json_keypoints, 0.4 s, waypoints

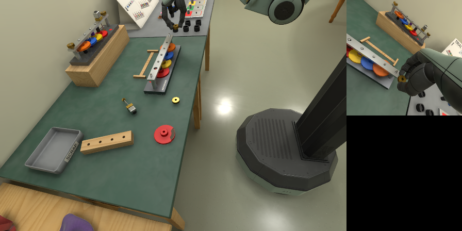R 654 -128 944, 0 0 -100, 100 0 0, 20, tips 20 36 148, 31 75 150, 8 74 150, -13 52 67. Base. Camera 448 664 1310, 24 -58 -78, -97 -20 -15
{"arm": {"points": [654.4, -127.3, 1063.6, 634.3, -127.6, 943.6, 673.9, -127.5, 943.5], "thumb": [19.7, 35.9, 148.5], "index": [30.8, 75.1, 150.3], "middle": [7.7, 74.2, 149.5], "ring": [-13.4, 51.6, 67.2]}, "base": [0.0, 0.0, 0.000]}

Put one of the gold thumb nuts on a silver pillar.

{"arm": {"points": [684.4, -110.8, 1063.0, 672.0, -111.0, 943.0, 697.2, -110.9, 943.0], "thumb": [20.7, 46.2, 145.8], "index": [29.7, 68.1, 148.3], "middle": [7.4, 70.5, 147.8], "ring": [-13.3, 50.9, 67.5]}, "base": [0.1, 0.0, 0.000]}
